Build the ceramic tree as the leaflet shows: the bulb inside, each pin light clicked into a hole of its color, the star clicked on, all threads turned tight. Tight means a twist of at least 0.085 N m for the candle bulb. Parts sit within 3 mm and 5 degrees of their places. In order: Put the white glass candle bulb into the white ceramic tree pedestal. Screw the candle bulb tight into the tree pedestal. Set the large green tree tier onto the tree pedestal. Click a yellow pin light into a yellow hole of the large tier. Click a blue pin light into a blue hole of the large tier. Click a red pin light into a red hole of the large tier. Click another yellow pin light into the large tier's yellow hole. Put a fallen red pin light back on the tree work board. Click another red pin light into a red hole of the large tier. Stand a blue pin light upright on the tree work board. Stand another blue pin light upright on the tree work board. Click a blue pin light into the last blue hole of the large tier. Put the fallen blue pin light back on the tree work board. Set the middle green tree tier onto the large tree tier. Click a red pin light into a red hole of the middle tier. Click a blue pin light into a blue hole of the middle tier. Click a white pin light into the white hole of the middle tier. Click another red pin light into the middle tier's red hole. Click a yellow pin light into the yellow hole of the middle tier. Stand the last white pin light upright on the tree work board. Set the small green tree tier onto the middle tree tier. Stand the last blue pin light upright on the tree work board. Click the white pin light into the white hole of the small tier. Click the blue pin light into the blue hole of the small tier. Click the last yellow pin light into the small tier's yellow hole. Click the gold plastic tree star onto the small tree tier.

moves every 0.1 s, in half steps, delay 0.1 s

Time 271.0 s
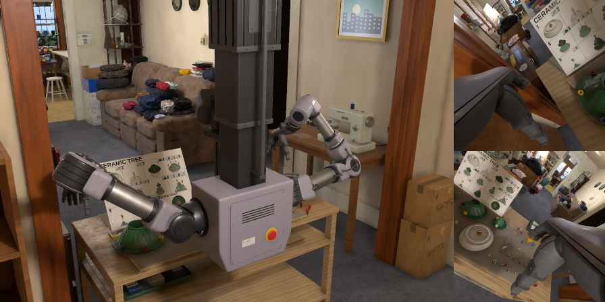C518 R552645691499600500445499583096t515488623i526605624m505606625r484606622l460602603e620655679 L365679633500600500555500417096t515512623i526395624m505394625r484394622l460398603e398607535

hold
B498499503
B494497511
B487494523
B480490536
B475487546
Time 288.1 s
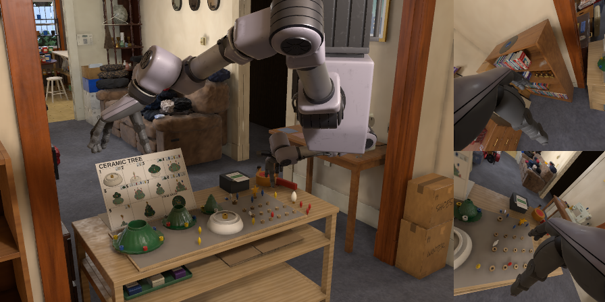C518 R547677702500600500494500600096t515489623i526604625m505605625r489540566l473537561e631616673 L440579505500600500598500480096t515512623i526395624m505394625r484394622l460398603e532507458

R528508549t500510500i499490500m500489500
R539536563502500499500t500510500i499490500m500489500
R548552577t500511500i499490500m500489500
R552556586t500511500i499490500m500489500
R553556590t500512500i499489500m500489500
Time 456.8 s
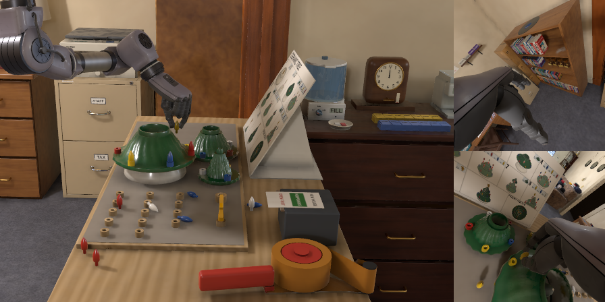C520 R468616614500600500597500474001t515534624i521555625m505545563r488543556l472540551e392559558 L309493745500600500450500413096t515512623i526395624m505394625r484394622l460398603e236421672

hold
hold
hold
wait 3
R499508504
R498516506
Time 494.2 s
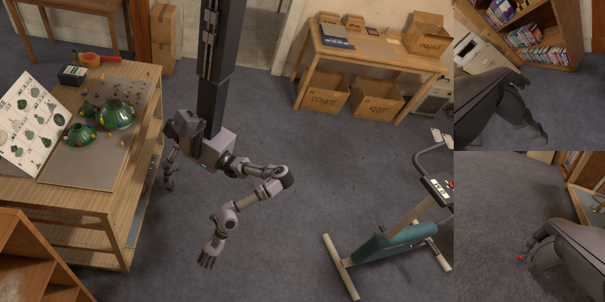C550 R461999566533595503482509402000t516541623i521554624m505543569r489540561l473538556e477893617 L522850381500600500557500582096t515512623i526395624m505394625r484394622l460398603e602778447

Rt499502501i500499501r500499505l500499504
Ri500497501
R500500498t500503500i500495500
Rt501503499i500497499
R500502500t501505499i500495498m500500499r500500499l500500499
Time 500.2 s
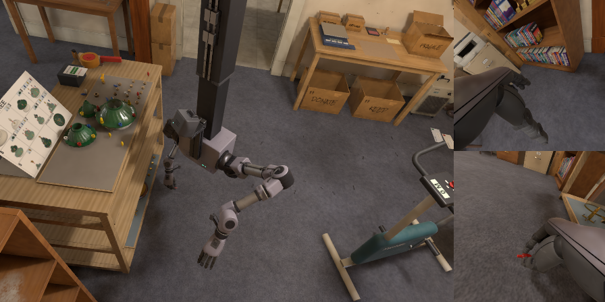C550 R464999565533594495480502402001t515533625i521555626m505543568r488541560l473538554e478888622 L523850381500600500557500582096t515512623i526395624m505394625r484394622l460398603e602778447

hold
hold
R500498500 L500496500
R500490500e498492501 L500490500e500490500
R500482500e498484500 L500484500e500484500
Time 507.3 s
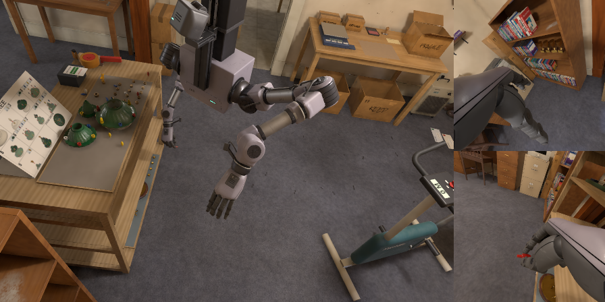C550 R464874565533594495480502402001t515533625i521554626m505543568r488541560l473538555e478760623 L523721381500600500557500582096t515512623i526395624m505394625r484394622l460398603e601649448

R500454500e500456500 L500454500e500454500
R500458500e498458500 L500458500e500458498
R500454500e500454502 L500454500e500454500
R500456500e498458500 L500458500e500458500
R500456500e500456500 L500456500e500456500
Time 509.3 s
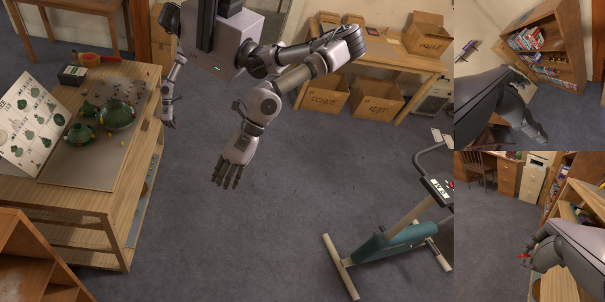C550 R464828565533594495480502402001t515533625i521554626m505543568r488541560l473538555e478714623 L523675381500600500557500582096t515512623i526395624m505394625r484394622l460398603e601603448

R500458500e498458500 L500456500e500458500
R500456500e500456500 L500456500e500456500
R500456500e498458500 L500458500e500458500
R500458500e498458500 L500458500e500458500
R500458500e498458500 L500458500e500458500
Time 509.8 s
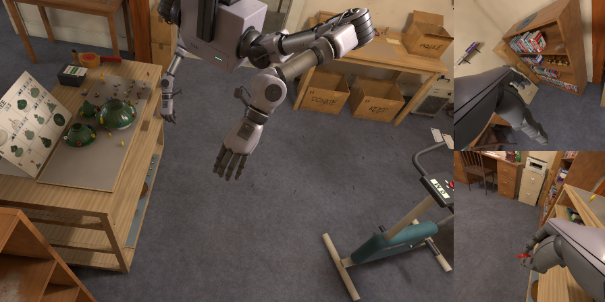C550 R464817565533594495480502402001t515533625i521554626m505543568r488541560l473538555e478702623 L523663381500600500557500582096t515512623i526395624m505394625r484394622l460398603e601592448

R500462500e499460498 L500462500e503462497
R500466500e498464493 L500468500e506466493
R500474500e498470493 L500474500e503474495
R500482500e499480498 L500480500e502480499
R500488498e500490500 L500488500e500490500
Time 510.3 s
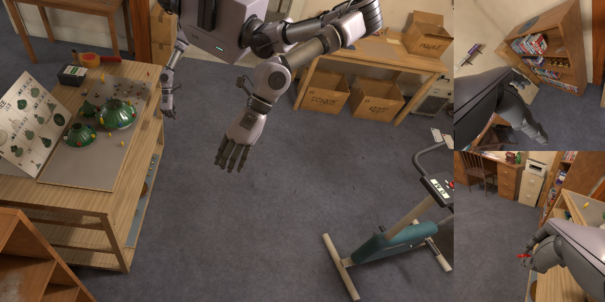C550 R464810565533594495480502402001t515533625i521554626m505543568r488541560l473538555e478695622 L523656381500600500557500582096t515512623i526395624m505394625r484394622l460398603e602584447

hold
hold
R500494500502498499500
R498476500512498493500
R493456502526500486500
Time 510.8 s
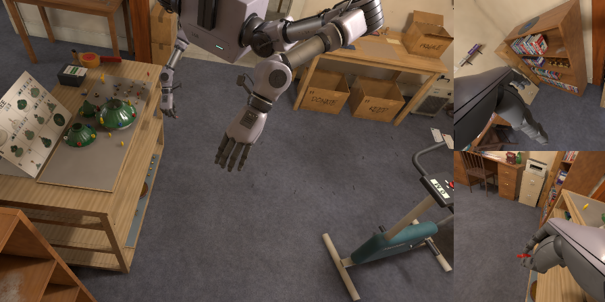C550 R464807565535594498481505402001t515533625i521554626m505543568r488541560l473538555e479693622 L523655381500600500557500582096t515512623i526395624m505394625r484394622l460398603e602583447

R481446512541504483500
R466448523556508483500
R456462530561512488500
R448474535564514493500
R450486537562514499500t502507498i499493497
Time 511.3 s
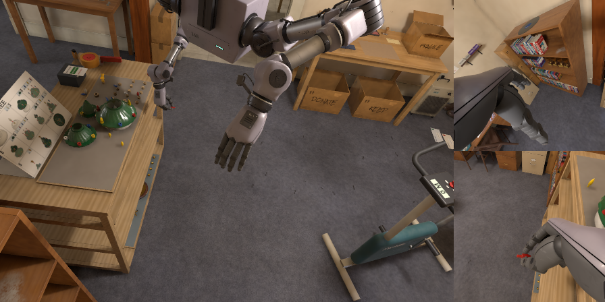C550 R457796571547583531477546414001t515533625i521554626m505543568r488541560l473538555e479692623 L522655381500600500557500582096t515512623i526395624m505394625r484394622l460398603e602583447

R448494537563516505500t502508498i499492497m500500499r500500499l500500499
R451498540561518513500
R451500540559518519500t499505499i500497499
R455498541556518524500t499504499m500501499r500501499
R458498539555516530500t499501500i500500501m500500507r500499507l500499505
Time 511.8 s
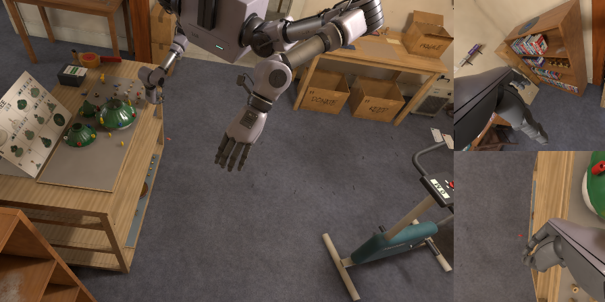C550 R443793583548560564457580457000t516538624i521549624m505544567r488541559l473538554e476702613 L523655381500600500557500582096t515512623i526395624m505394625r484394622l460398603e602583447

R458498539551514537500t499503500r500499507
R458498535546514540500
R458496535542512545500t500504500i500499500l500500502
R458496535539508551500t501501500i500497499
R460498536534506554500t501506498i499493497m500500499r500500498l500500499
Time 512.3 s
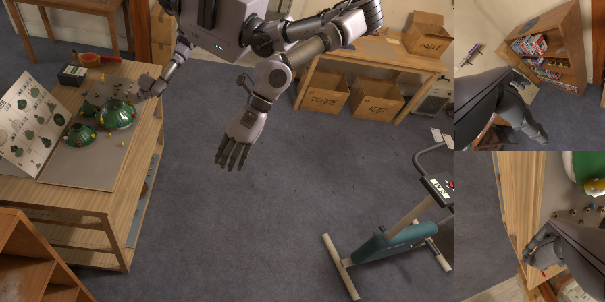C550 R432792593539549578429570493000t515539625i521551626m505543574r489540566l473538559e478707606 L522655381500600500557500582096t515512623i526395624m505394625r484394622l460398603e602583447

R461498534529504557500m500500497r500500497l500500497
R465496535525500558500t501506498i500497499
R467498535519496558500t501505499i500499500r500500498
R466498537514492561500t501506499
R466498539510488562500t501508498i499496498
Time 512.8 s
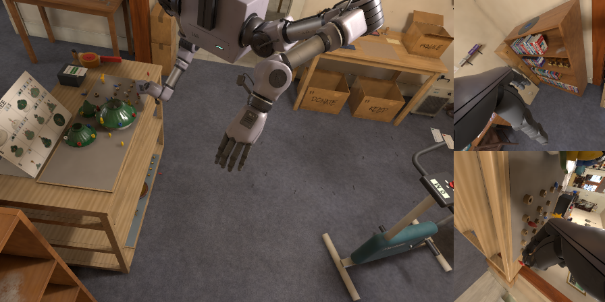C550 R420790603513545588402519505000t514539625i521549625m505543571r489540563l473537557e481709601 L522655381500600500557500582096t515512623i526395624m505394625r484394622l460398603e602583447

R466498539504484561500t501507498m500500499r500500499l500501499
R466498537500480558500t501507498m500500498r500501498
R471504534496480550500m500500497l500501498
R477510527494484540500m500500497r500501498
R486510517494490523500r500500498l500500498
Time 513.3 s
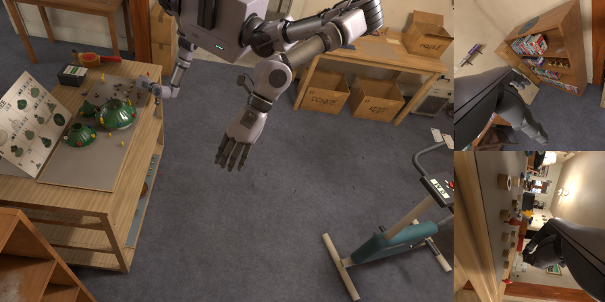C550 R412791611481543588404475491000t514541624i521550625m505544568r488541561l473539555e479708603 L523655381500600500557500582096t515512623i526395624m505394625r484394622l460398603e602583447

Rr500500498l500500499
Rm500501499
hold
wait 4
Rt502504499i500496499
Rt501497500i500504501m500499503r500499503l500500502
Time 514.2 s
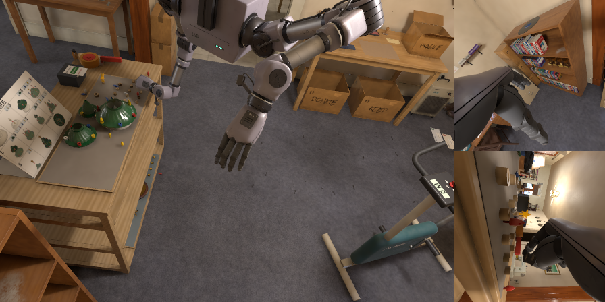C550 R410791612475544586406468489000t514541624i521550625m505544566r488541559l473539554e477709602 L523655381500600500557500582096t515512623i526395624m505394625r484394622l460398603e602583447

Rt501489500i501512500m500499507r500499506l500499505
Rt501486500i502515500m500499507
Rm500500505r500500505l500499504
Rt500494500r500500502
hold
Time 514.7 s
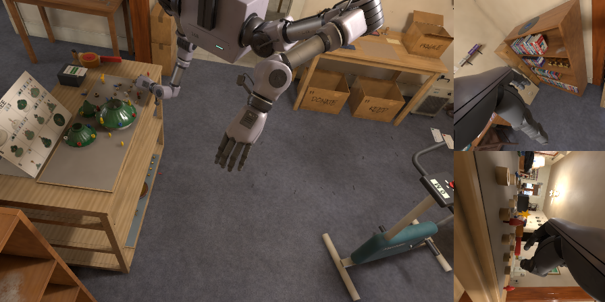C550 R410791612475544586406468489012t515527624i522565626m505543574r489540566l473537559e477709602 L523655381500600500557500582096t515512623i526395624m505394625r484394622l460398603e602583447

hold
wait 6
R500484492t500503499i500496499
R499468479t500507499i499493498m500500497r500500498l500500498
R498470458t500503500i500497500m500501500r500499500l500500499
R498484442502500500500t501504499i500496499m500500498r500500498l500501498
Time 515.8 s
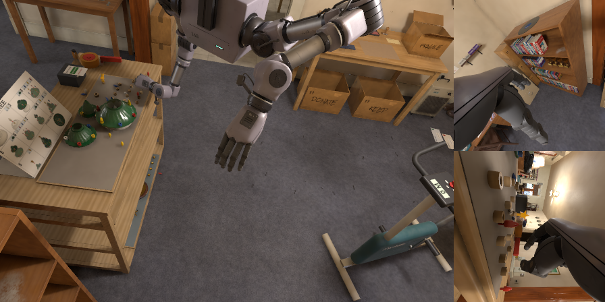C550 R410787610475544586406468489007t515531624i522561625m505544573r489540565l473537559e479708604 L523655381500600500557500582096t515512623i526395624m505394625r484394622l460398603e602583447

R495496437t500497501i500503501m500500502r500500501l500500501
R494500447
R495502470
R499502487
hold
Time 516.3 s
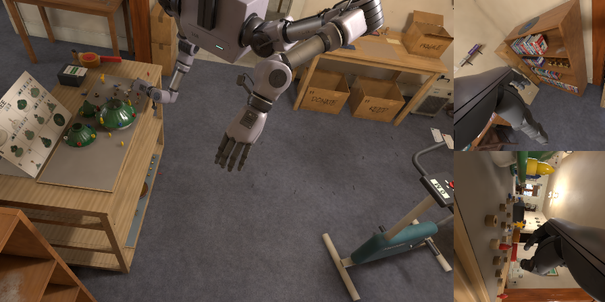C550 R409787597475543587406468489010t515529625i522564626m505544574r489540566l473537559e479711597 L523655381500600500557500582096t515512623i526395624m505394625r484394622l460398603e602583447

hold
hold
B494499500
B483497499
B470494499
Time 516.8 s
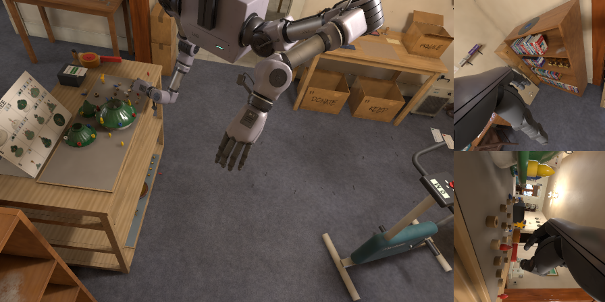C550 R409787598475543587406468489010t515529625i522564626m505544574r489540566l473537559e480711598 L523655382500600500557500582096t515512623i526395624m505394625r484394622l460398603e602583448

B459491499
B449488499
B442487499
B437486499
B434486499
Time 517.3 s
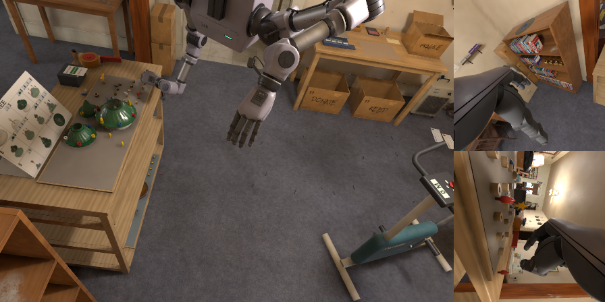C550 R419786622476543587406468489010t515529625i522564626m505544574r489540566l473537559e488711619 L532655405500600500558500582096t515512623i526395624m505394625r484394622l460398603e610583468

B435486499
B437486499
B441487499
B447489499
B456491499
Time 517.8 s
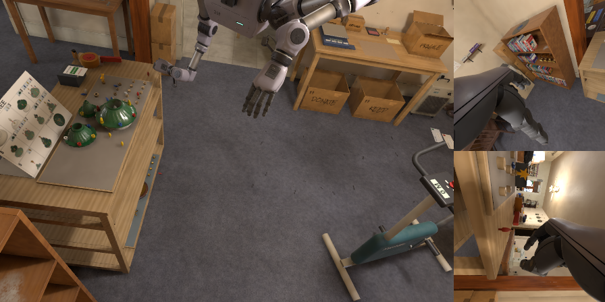C550 R433786653476543587406468490010t515529625i522564626m505544574r489540566l473537559e502711650 L545655436500600500558500582096t515512623i526395624m505394625r484394622l460398603e623583499

B467493499
B480495500
B492498500
hold
R500500498
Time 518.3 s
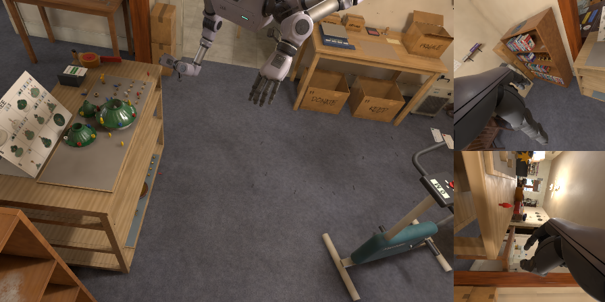C550 R438786665476543587406468490010t515529625i522564626m505544574r489540566l473537559e508711665 L549655448500600500558500581096t515512623i526395624m505394625r484394622l460398603e629583513

hold
hold
hold
R506504477496490499500
R512508451493476496500
R521514431489462493500
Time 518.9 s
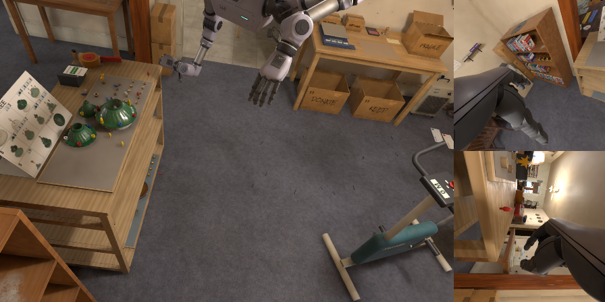C550 R439787660470545584406469483010t515529625i522564626m505544574r489540566l473537559e510711664 L549655447500600500558500581096t515512623i526395624m505394625r484394622l460398603e629583513

R523516421488452491500
R525516414486446488500
R527518408487442486500
R527518406487440485500
R525518407488440483500
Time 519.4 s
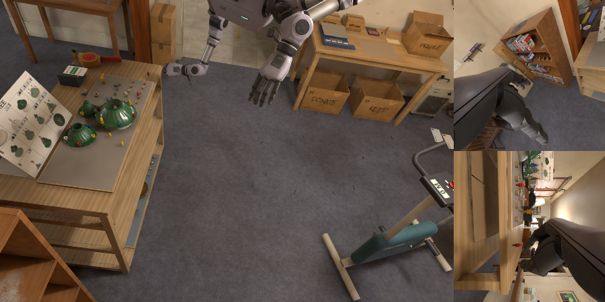C550 R444792639444556561418474449010t515529625i522564626m505544574r489540566l473537559e517708666 L549655447500600500558500581096t515512623i526395624m505394625r484394622l460398603e629583513

R525516407490438481500
R524514409492440482500
R521516415494444482500
R517516424494452482500
R511512437497462487500
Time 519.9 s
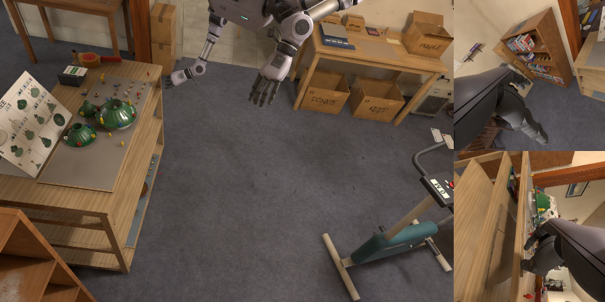C550 R449796614432569525450480416010t515529625i522564626m505544574r489540566l473537559e517705670 L549655447500600500558500581096t515512623i526395624m505394625r484394622l460398603e629583513

R507506454498474491500
R504504474499486494500
R500502492499494496500
hold
hold
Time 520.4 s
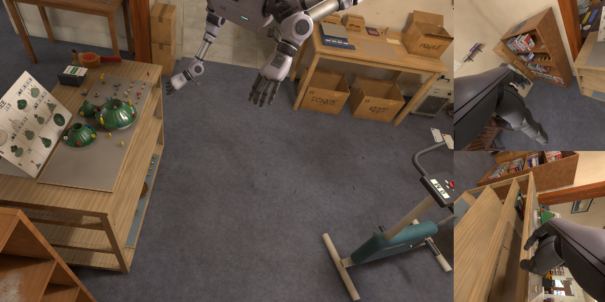C550 R451798606433573513462482409010t515529625i522564626m505544574r489540566l473537559e513706671 L549655447500600500558500581096t515512623i526395624m505394625r484394622l460398603e629583513

hold
hold
R500498500
R499498498
hold
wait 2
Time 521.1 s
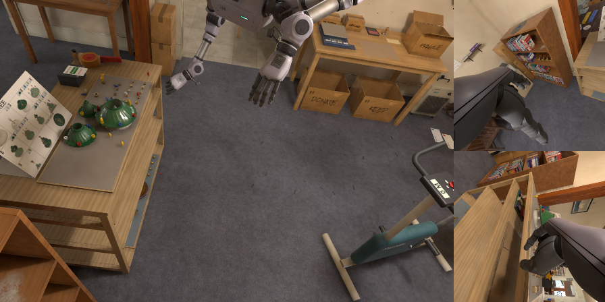C550 R450798605433573513463482409010t515529625i522564626m505544574r489540566l473537559e513706671 L549655447500600500558500581096t515512623i526395624m505394625r484394622l460398603e629583513

hold
R500504500 L500504500
R500510500e500510500 L500510500e500510500
R500516500e500518500 L500516500e500516502
R500522500e502524500 L500522500e500524502
R500530500e500530500 L500528500e500530502
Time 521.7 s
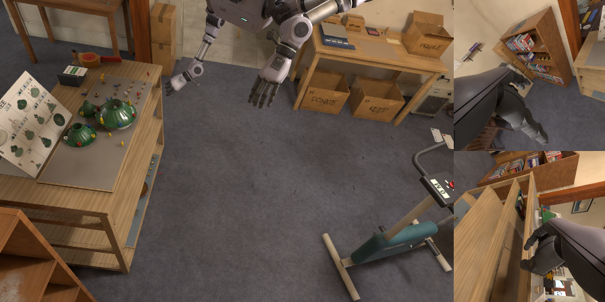C550 R450801605433573513463482409010t515529625i522564626m505544574r489540566l473537559e513709671 L549658447500600500558500581096t515512623i526395624m505394625r484394622l460398603e629586513

R500538500e500538500 L500538500e500538500
R500542500e500542500 L500544500e500542500
R500548500e499546498 L500548500e503548497
R500552500e495546495 L500552500e505552495
R500552500e497546495 L500552500e503552495
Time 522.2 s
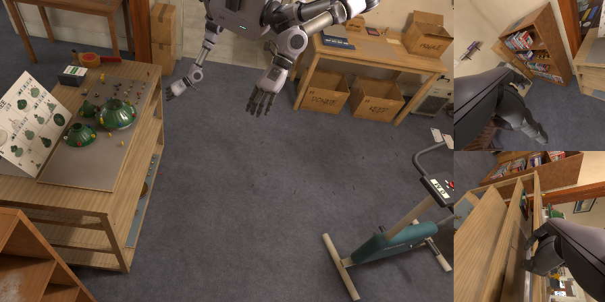C550 R450813605433573513463482409010t515529625i522564626m505544574r489540566l473537559e512720670 L549670447500600500558500581096t515512623i526395624m505394625r484394622l460398603e630598512

R500544500e500542500 L500544500e500544500
R500542500e500544500 L500542500e500542500
R500542500e500542500 L500542500e500542500
R500544500e500544500 L500544500e500544500
R500544500e500544500 L500544500e500544500
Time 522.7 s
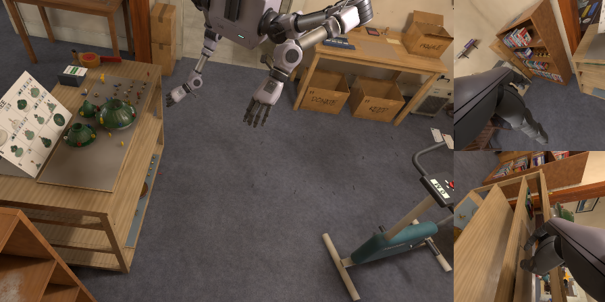C550 R450824605433573513463482409010t515529625i522564626m505544574r489540566l473537559e512732670 L549682447500600500558500581096t515512623i526395624m505394625r484394622l460398603e630610512

R500542500e500542500 L500542500e500542502
R500542500e500542500 L500542500e500542500
R500540500e500542500 L500540500e500540502
R500542500e502542500 L500540500e500542502
R500544500e500544500 L500542500e500542500
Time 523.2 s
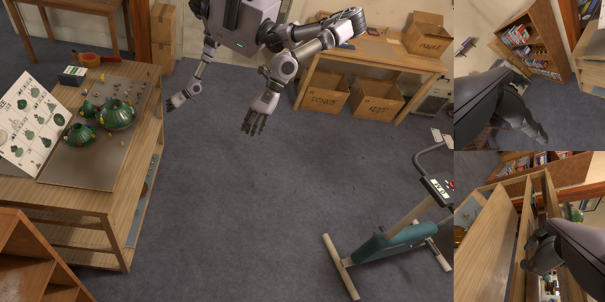C550 R450835605433573513463482409010t515529625i522564626m505544574r489540566l473537559e512743670 L549693447500600500558500581096t515512623i526395624m505394625r484394622l460398603e630621512

R500544500e500544500 L500542500e500544500
R500544500e500544500 L500546500e500546498
R500544500e500544500 L500544500e500544500
R500544500e500544500 L500544500e500544500
R500540500e502542500 L500540500e500542502
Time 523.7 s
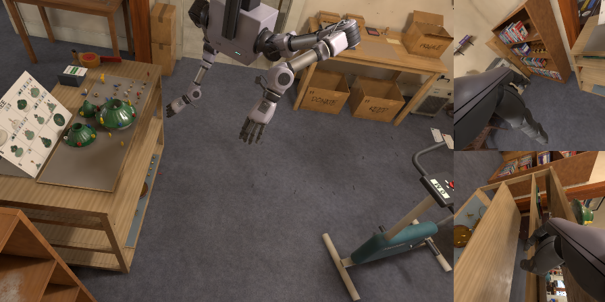C550 R450846605433573513463482409010t515529625i522564626m505544574r489540566l473537559e512752670 L549703447500600500558500581096t515512623i526395624m505394625r484394622l460398603e630630512

R500540500e501542502 L500540500e500540502
R500546500e500544500 L500546500e500544500
R500546500e500544500 L500546500e500544500
R500544500e500544500 L500546500e500546498
R500542500e500542500 L500542500e500544500
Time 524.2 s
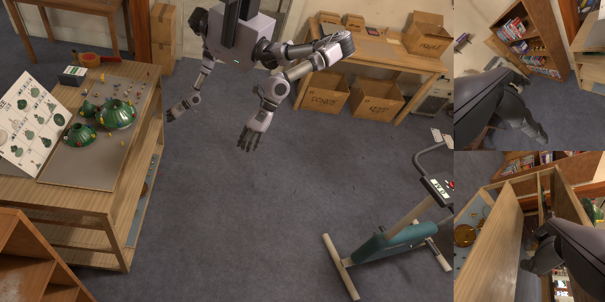C550 R450858605433573513463482409010t515529625i522564626m505544574r489540566l473537559e512766670 L549715447500600500558500581096t515512623i526395624m505394625r484394622l460398603e630643512

R500542500e500542500 L500542500e500542500
R500542500e500542500 L500542500e500542500
R500542500e500542500 L500542500e500542500
R500542500e500542500 L500542500e500542500
R500542500e500542500 L500542500e500542500
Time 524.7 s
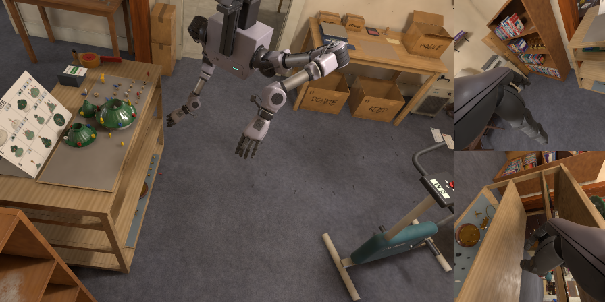C550 R450868605433573513463482409010t515529625i522564626m505544574r489540566l473537559e512775670 L549725447500600500558500581096t515512623i526395624m505394625r484394622l460398603e630652512

R500542500e500542500 L500542500e500542500
R500542500e500542500 L500542500e500542500
R500540500e502542500 L500540500e500540502
R500542500e500544500 L500542500e500542500
R502544500e500544500 L500542500e500542500
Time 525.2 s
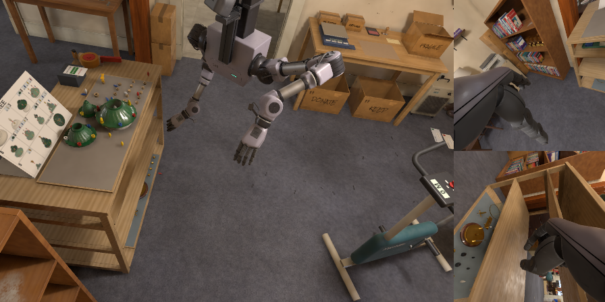C550 R450880605433573513463482409010t515529625i522564626m505544574r489540566l473537559e512788670 L549738447500600500558500581096t515512623i526395624m505394625r484394622l460398603e630666512

R500542500e500542500 L500542500e500542500
R500542500e500542500 L500542500e500542500
R500542500e500542500 L500542500e500544500
R500540500e500540500 L500540500e500540502
R500536500e501540502 L500536500e497536503
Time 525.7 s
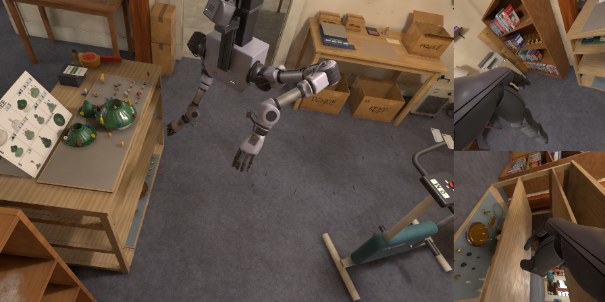C550 R450891605433573513463482409010t515529625i522564626m505544574r489540566l473537559e512799670 L549749447500600500558500581096t515512623i526395624m505394625r484394622l460398603e630677512

R500528500e504536507 L500528500e494528507
R500522500e503528505 L500522500e497522505
R500514500e501518502 L500516500e500516502
R500508500 L500508500
hold
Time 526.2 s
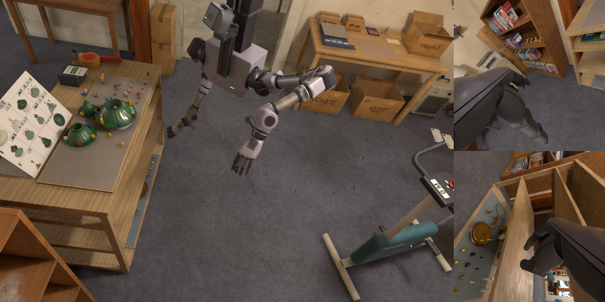C550 R450896605433573513463482409010t515529625i522564626m505544574r489540566l473537559e513805671 L549753447500600500558500581096t515512623i526395624m505394625r484394622l460398603e629682513

hold
hold
R500502500 L500502500
R500506500 L500506500
R500510500e500512500 L500512500e500510500
R500518500e501520502 L500518500e500518502
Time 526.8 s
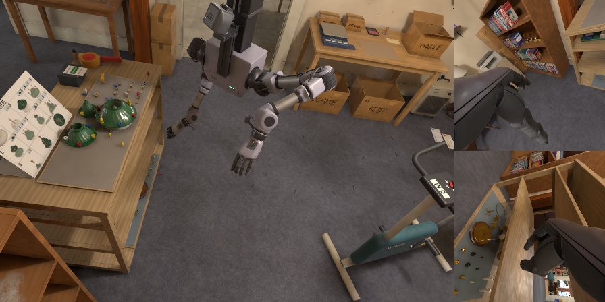C550 R450897605433573513463482409010t515529625i522564626m505544574r489540566l473537559e513806671 L549755447500600500558500581096t515512623i526395624m505394625r484394622l460398603e629683513

R500524500e501526502 L500524500e500524502
R500530502e500530500 L500528500e500530500
R500538500e500538500 L500538500e500538500
R500544500e500544500 L500544500e500544500
R500548500e499546498 L500550500e500548498
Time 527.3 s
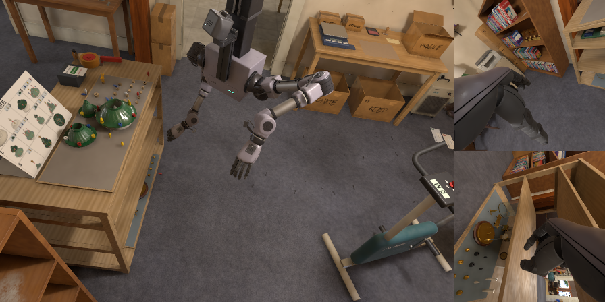C550 R450906605433573513463482409010t515529625i522564626m505544574r489540566l473537559e513815671 L549763447500600500558500581096t515512623i526395624m505394625r484394622l460398603e629691513

R500554500e495548495 L500554500e504554493
R500552500e497546495 L500552500e503552495
R500548500e499546498 L500548500e503548497
R500542500e500542500 L500542500e500542500
R500542500e500544500 L500542500e500542500
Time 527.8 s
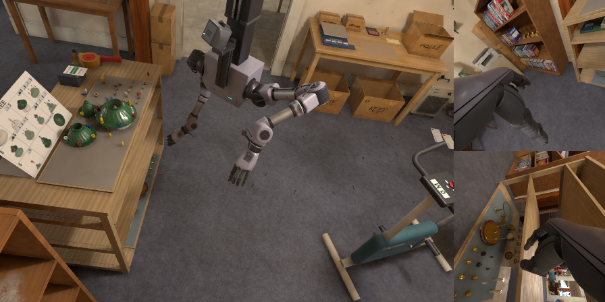C550 R450919605433573513463482409010t515529625i522564626m505544574r489540566l473537559e512826670 L549776447500600500558500581096t515512623i526395624m505394625r484394622l460398603e630704512

R500542500e500542500 L500542500e500542500
R500542500e500542500 L500540500e500542502
R500542500e500542500 L500542500e500542500
R500542500e500542500 L500542500e500542500
R500540500e500540500 L500540500e500540500
